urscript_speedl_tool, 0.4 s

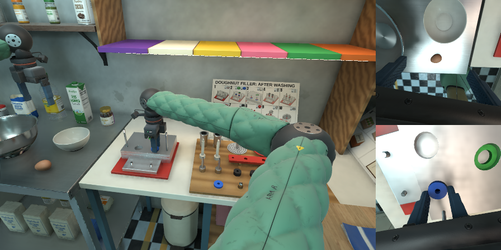R -129 481 673, 0 100 0, 14 0 99, 32. L -555 280 689, 0 100 0, 95 0 -32, 110. Base. Camera 551, 0 49 87, 100 -1 0

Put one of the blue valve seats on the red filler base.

speedl(in_tool([0.000, 0.000, -0.001, 0.00, 0.00, 0.00]), a=5) # right
rq_move(154) # right
speedl(in_tool([0.000, 0.000, 0.000, 0.00, 0.00, 0.00]), a=5) # left
rq_move(0) # left
set_base([0.000, 0.000, 0.000])
